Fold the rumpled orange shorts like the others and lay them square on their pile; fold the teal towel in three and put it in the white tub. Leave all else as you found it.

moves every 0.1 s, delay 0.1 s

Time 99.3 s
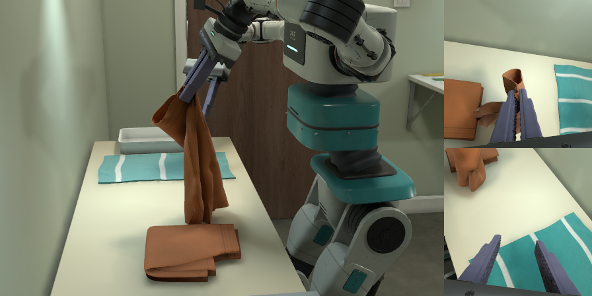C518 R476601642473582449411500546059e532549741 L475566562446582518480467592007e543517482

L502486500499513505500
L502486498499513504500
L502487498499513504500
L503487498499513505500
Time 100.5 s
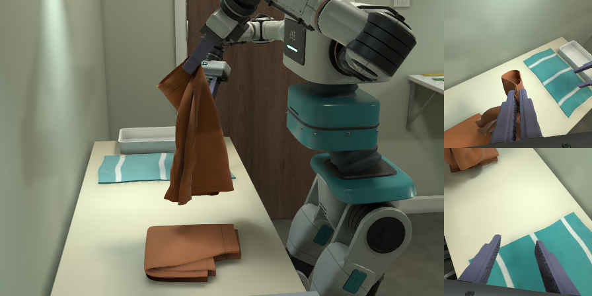C518 R476601642473582449411500546059e532549741 L479549558448572546541475587007e560528473

L504491493499513505500
L505492493500513505500
L505492492500513506500
L505493491500513506500
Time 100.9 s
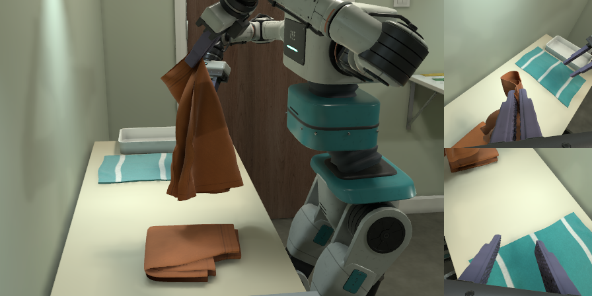C518 R476601642473582449411500546059e532549741 L481545554452568556562480576007e565532472

L505494491500513505500
L505495490501512505500
L505496489501512505500
L506497487501513505500
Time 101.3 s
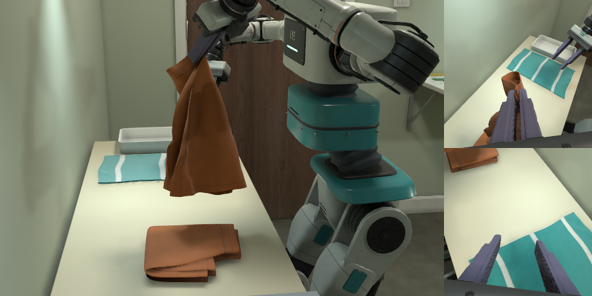C518 R476601642473582449411500546059e532549741 L483543550459563566576485563006e569534471

L507498484502513505500
L508497482502513505500
L508497481502512505500
L508498479503512505500
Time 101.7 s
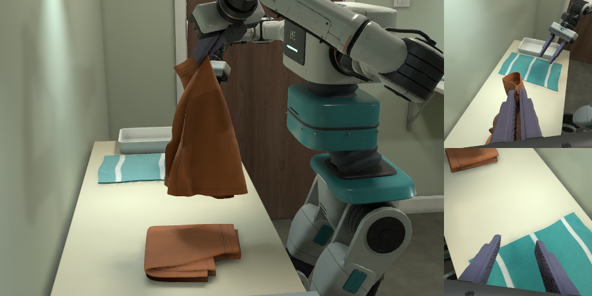C518 R476601642473582449411500546059e532549741 L486542543467559574587489548006e572537471

L509499478503513505500
L509498477503513506500
L509498477503512505500
L508499478503511504500
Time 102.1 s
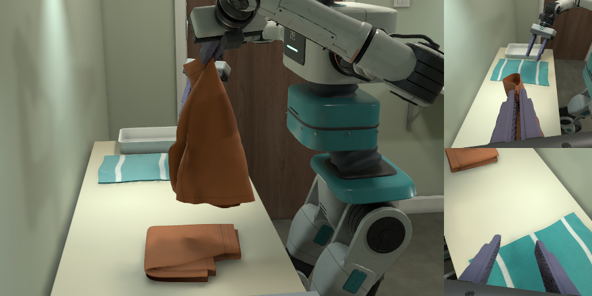C518 R476601642473582449411500546059e532549741 L490541533477552582595495530006e573538471

L507500481502510504500
L506500485502508503500
L506500488502506502490
L504500490502505502500
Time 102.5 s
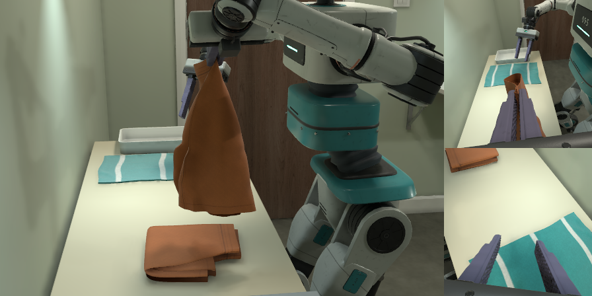C518 R476601642473582449411500546059e532549741 L493541525486548587599499517006e572538471

L502500493
L501500497500502500500
hold
hold
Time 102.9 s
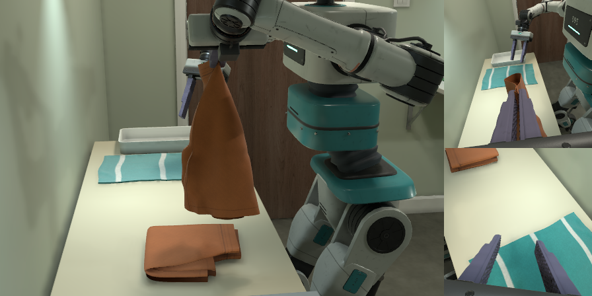C518 R476601642473582449411500546059e532549741 L494541522489547588599500513005e571538471

L500500500500500501500
hold
hold
hold
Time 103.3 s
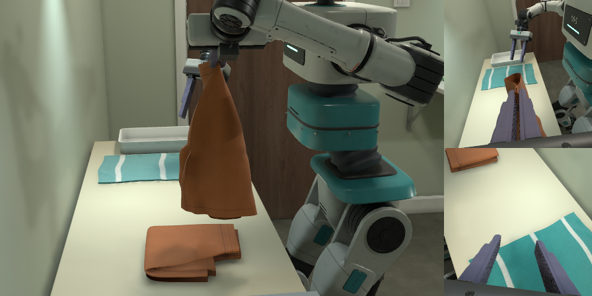C518 R476601642473582449411500546059e532549741 L494541522488547588599501513005e571538471

hold
hold
hold
hold
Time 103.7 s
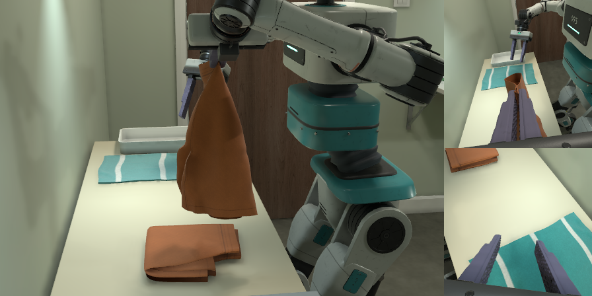C518 R476601642473582449411500546059e532549741 L494541522488547588599500513005e571538471

hold
hold
hold
hold
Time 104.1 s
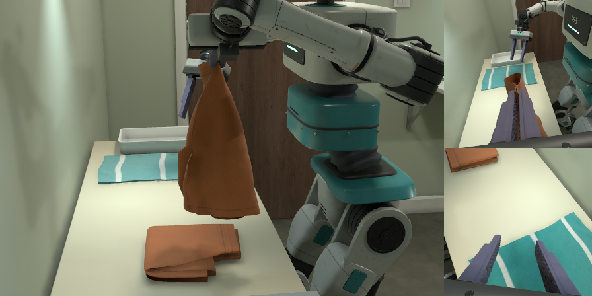C518 R476601642473582449411500546059e532549741 L494541522488547588599500513005e571538471

hold
hold
hold
hold
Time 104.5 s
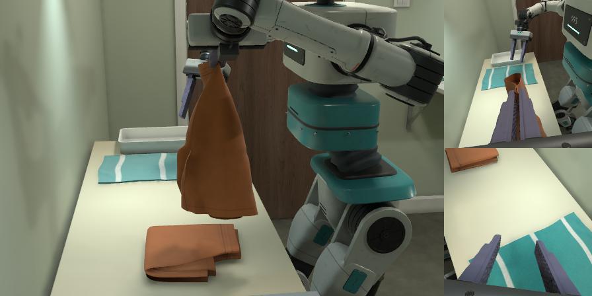C518 R476601642473582449411500546059e532549741 L494541522488547588599500513005e571538471

hold
hold
hold
hold
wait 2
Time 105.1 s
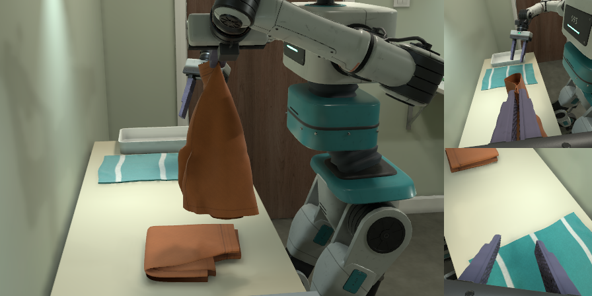C518 R476601642473582449411500546059e532549741 L494541522488547588599500513005e571538471

hold
hold
hold
hold
hold
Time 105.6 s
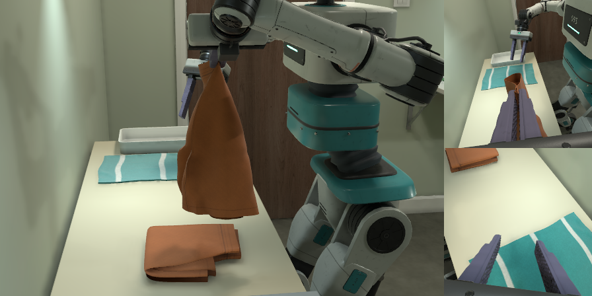C518 R476601642473582449411500546059e532549741 L494541522488547588599500513005e571538471

hold
hold
R501493496499498501500
R502484491497496501503
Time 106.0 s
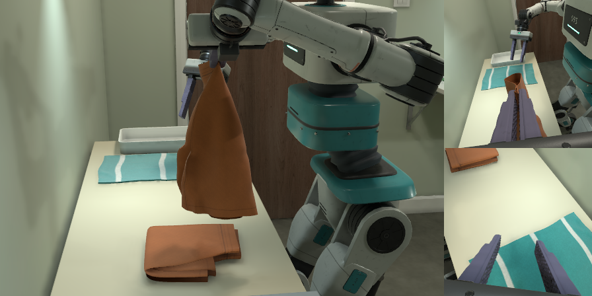C518 R476600642473581448411500545059e532549741 L494541522488547588599500513005e571538471

R502476486495495502500
R503470481494493502500
R504465476493491502500
R504463473492491503500
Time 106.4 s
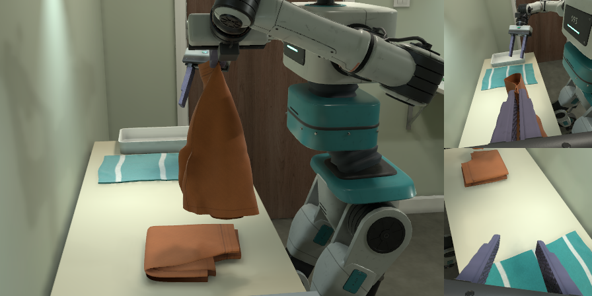C518 R478585632478575437406500534062e528549740 L494541522488547588599500513005e571538471

R504462471491491503500e482500492
R505463469491491502500
R505465467491491502500 L500499500
R505466466491491502503
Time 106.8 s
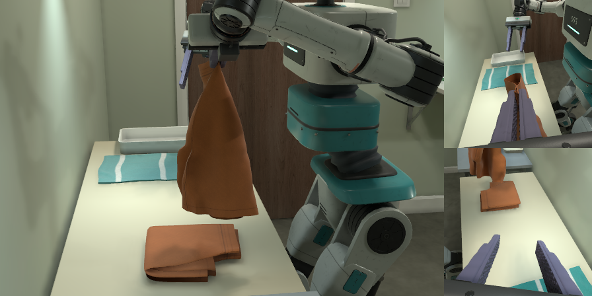C518 R479570620483566427403501523062e518550735 L494541522488547588599500513005e571538471

R505468464491491502500
R505471462491492502500
R505475460491492502500
R506478459490492501500
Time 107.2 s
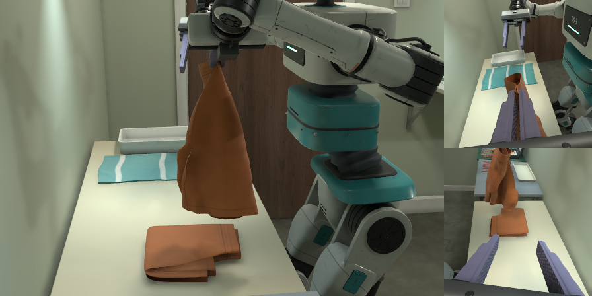C518 R482557603492556417400500509065e505552724 L494541522488547588599500513005e571538471

R507481457491493500500
R506483456491494501500e476503470
R506485456492494501500
R506487456492494500500
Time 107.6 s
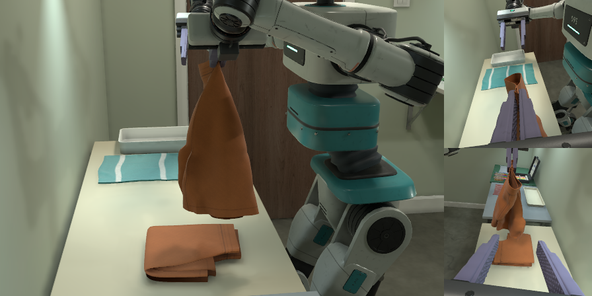C518 R484550583501545411400500499065e493554710 L494541522488547588599501513005e571538471

R506490456493494500500
R506491456493495500500
R505493459494496500500
R504496464495497499500
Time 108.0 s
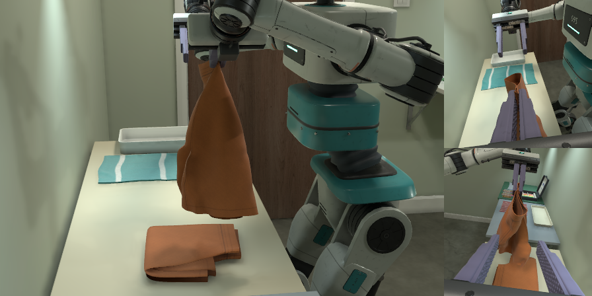C518 R487546564509536407400499490065e485556693 L494541522488547588599500513005e571538471

R503498472496498499500
R502500481497498500500
R501500491498499500500
R501500498
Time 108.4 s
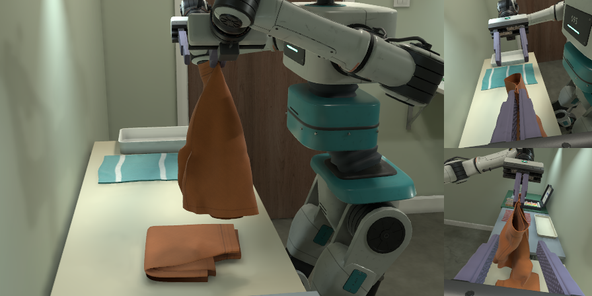C518 R488545555512532406401500487065e483558685 L494541522488547588599500513005e571538471

hold
hold
R500502496
R501503491
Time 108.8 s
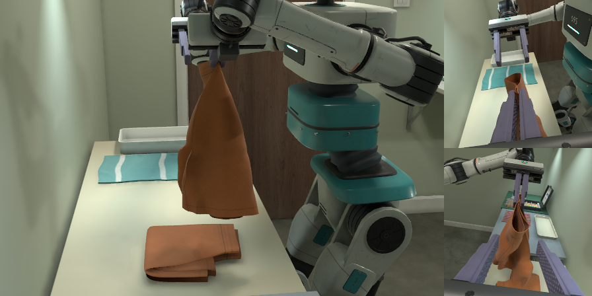C518 R488545554512531406401500487065e483558685 L494541522488547588599500513005e571538471

R502504486
R502505483
R503507480
R503508478
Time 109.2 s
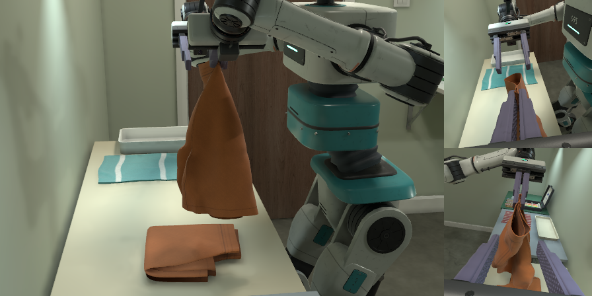C518 R489548545512532406401500487065e482558678 L494541522488547588599500513005e571538471

R503507479
R502507482
R502505486
R501504490
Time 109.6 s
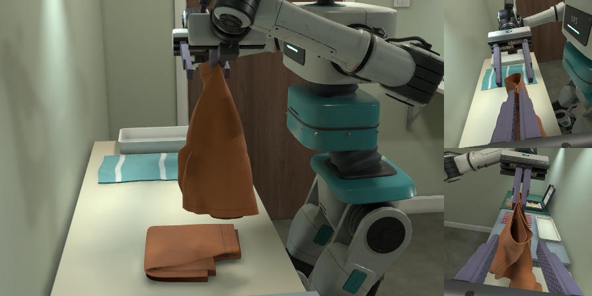C518 R490551538512532406401500487065e482559671 L494541522488547588599500513005e571538471

R501502495
hold
hold
hold
hold
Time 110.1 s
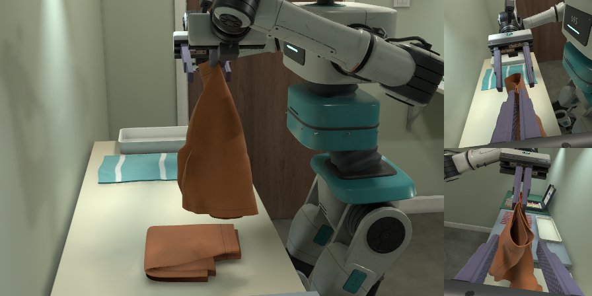C518 R490551537512532406401500487065e482559670 L494541522488547588599500513005e571538471

hold
R500500500500500500484
R500500500500500500468
R501500500
R501499500500500500460
R501499500500500500460
R501500500500500500472
hold
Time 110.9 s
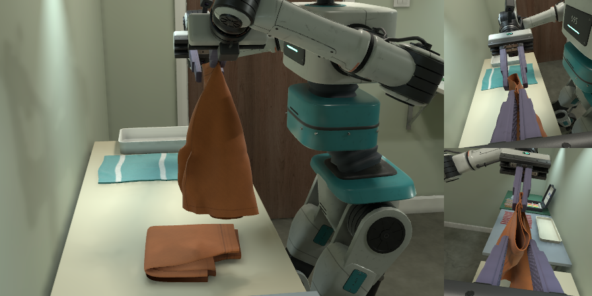C518 R491551537512532406401500487025e482559670 L494541522488547588599500513005e571538471

R501500500
hold
hold
hold
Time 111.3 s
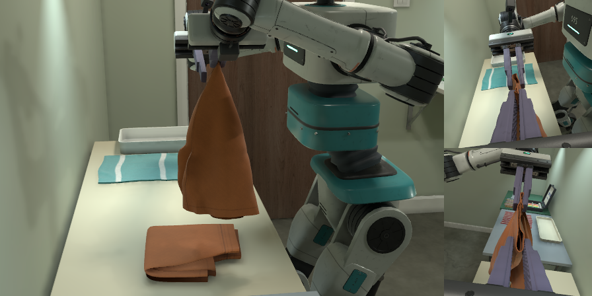C518 R491551537512532406401500487016e482559670 L494541522488547588599500513005e571538471

R500500500500500500492
R500500501500500500492
R501500501500500500495
hold
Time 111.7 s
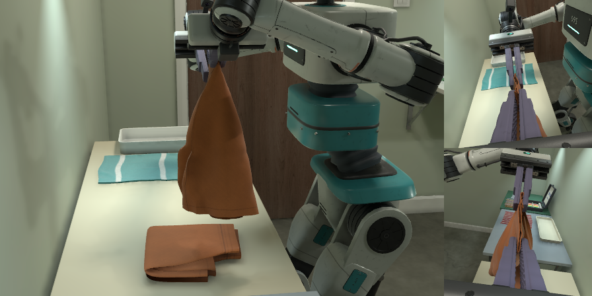C518 R491551537512532406401500487005e482559670 L494541522488547588599500513005e571538471

hold
hold
R501499500501500500500 L501500500501500500500
R502498500502500501500 L502500500502500500500
R503498500504500501500 L503501499502501500500
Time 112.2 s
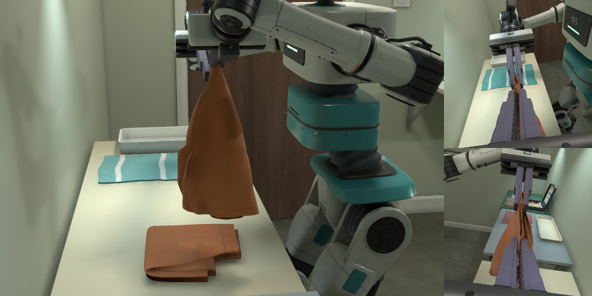C518 R492551537512534407401500487005e481558670 L495541522488545588599500513005e572538471

R504497501506500501500 L504501499503501501500
R504496501507500501500 L504501499505500501500
R506495501508500501500 L505502499505500501500
R506495501509500501500 L506502499505500501500
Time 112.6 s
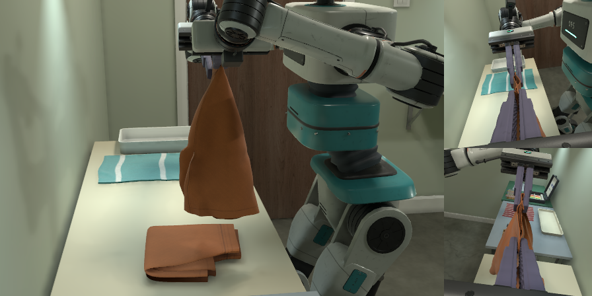C518 R494549538511543410401500487005e480550667 L496542522488540591599500513005e575539471

R506495502509500501500 L506501499505500501500
R506495502509500501500 L506501499505500500500
R506495501509500502500 L505502499505501500500
R506495501509500502500 L505502498505501501500
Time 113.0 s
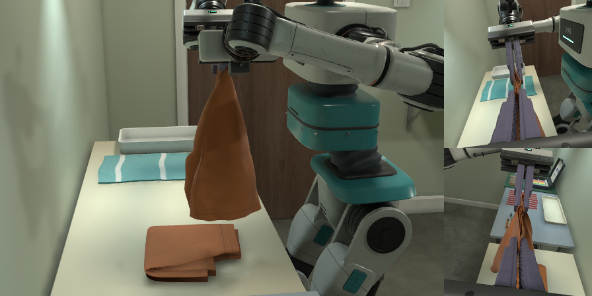C518 R496547538510555417401500487005e480540662 L499542521488532594599500513005e578540471

R505495501509500501500 L506502498505500501500
R505495502507499501500 L505502499504500501500
R504496502506500501500 L504502499504501501500
R503497501505500501500 L503501500
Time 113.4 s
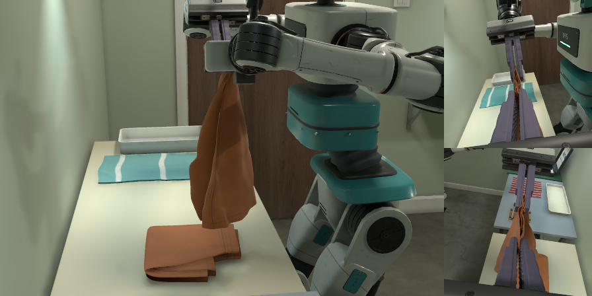C518 R498545539510565424401500487005e481532658 L501543521487525596599501513005e581541471

R502498500503500501500 L502500499501500500500
hold
R500499501500500500500
hold
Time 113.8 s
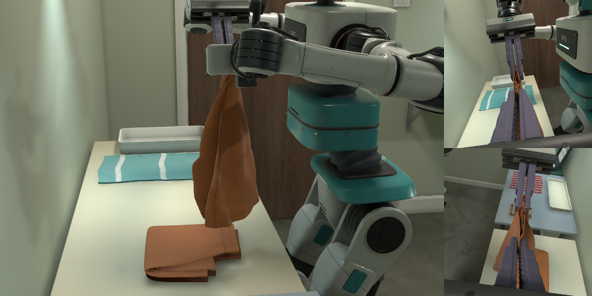C518 R499545539509567426401500487005e482530656 L501543521487524596599500513005e582541472

hold
hold
hold
hold
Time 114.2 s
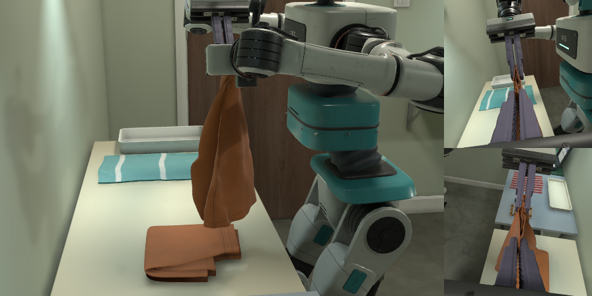C518 R499545539509567426401500487005e482530656 L501543521487524596599500513005e582541472

hold
hold
hold
hold
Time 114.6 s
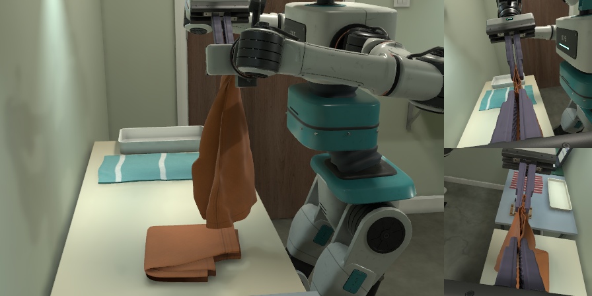C518 R499545539509567426401500487005e482531656 L501543521487524596599500513005e582541472

hold
hold
hold
hold
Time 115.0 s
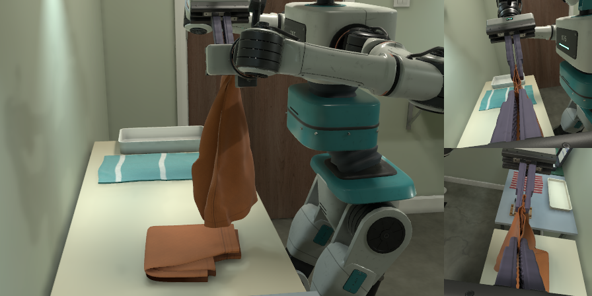C518 R499545539509567426401500487005e482531656 L501543521487524596599500513005e582541472

hold
hold
hold
R500501501501500500500 L501502499501500500500
L501503499502500500500
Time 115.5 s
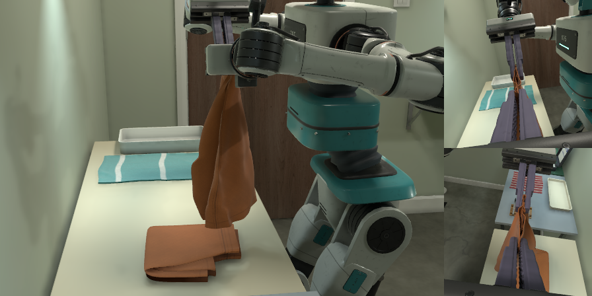C518 R499545539509567427401500487005e482530656 L501544521487524596599500513005e582541472

R500502500501500500500 L500504499502501500500
R500503501502500501500 L500505500502501500500
R500504501503500501500 L500507500503500501500
R500505501503500500500 L501508499504500501500
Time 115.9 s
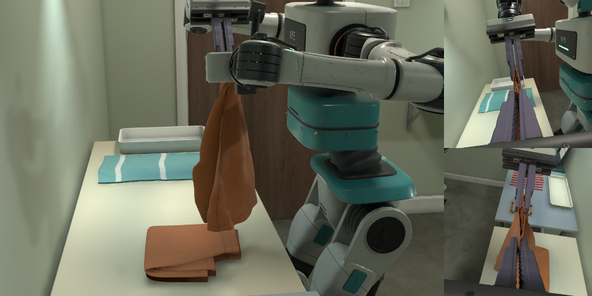C518 R499547539509570429401500487005e482530655 L501546521487519597599500513005e583542472

R500505501503500500500 L500509499504500501500
R499505501503500501500 L500509499504500500500
R500505501503500501500 L500509499504500500500
R500505501503500501500 L500509499504500501500
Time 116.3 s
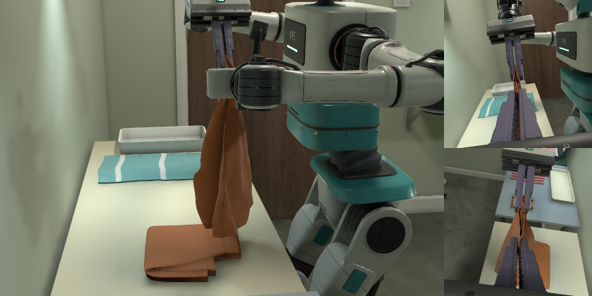C518 R499549539508573432401500487005e482529653 L501550521487512598599500513005e583542472

R500504501503500500500 L500508499504500501500
R500504502503500500500 L500508499504501501500
R500505502503500501500 L500509499504501501500
R500504501503500501500 L500509499504500500500
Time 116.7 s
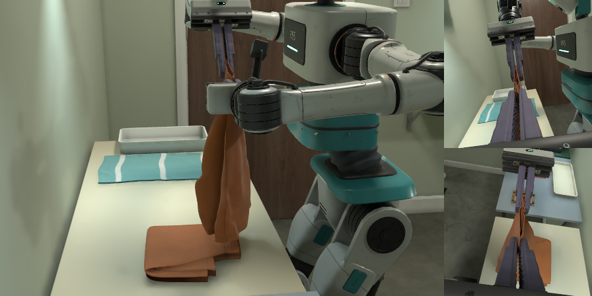C518 R499552539508576436401500488005e483528652 L501553521487505599599501513005e583542472

R500503501503500500500 L501508498503500500500
R500503501503500500500 L501507498502500500500
R499502502 L500505499502500500500
R499501502501500501500 L500504499
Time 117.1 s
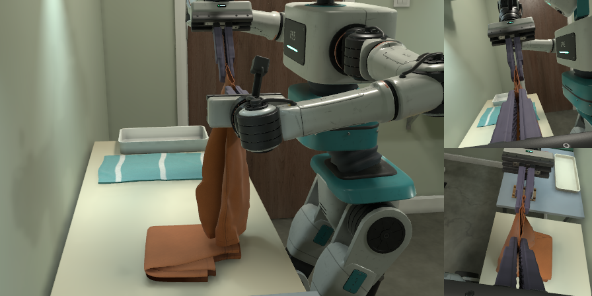C518 R499553539508579439401500488005e483527650 L501556521487500599599500513005e582543472

hold
hold
L500501498
hold
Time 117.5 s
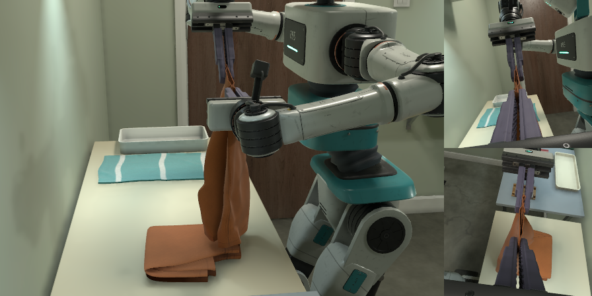C518 R499554539507579439401499488005e483527650 L501556521487500599599500513005e582543472

L500501498500501500500
hold
hold
hold
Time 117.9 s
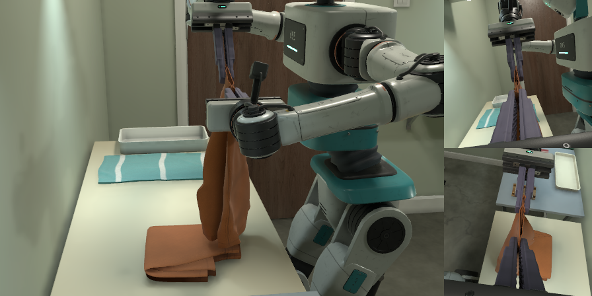C518 R499554539507579439401499488005e483527650 L501556521488499599599500512005e581543471

hold
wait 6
R498498499 L499500496
R496499497 L497501494499500500500
R495500494 L495501491
